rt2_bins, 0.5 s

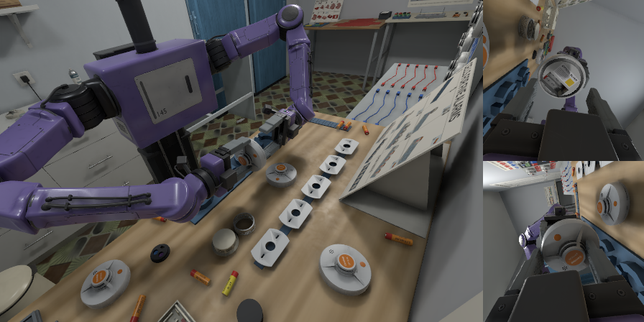R 439 -18 149, -5 99 -11, 2 -11 -99, 72. L 437 67 138, 5 -100 0, 13 1 99, 83. Base. Camera 770 -317 485, -59 51 -62, 72 68 -13

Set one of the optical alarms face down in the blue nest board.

0 128 128 128 128 128 128 92 133 120 131 126 194 128 56 128 128 128
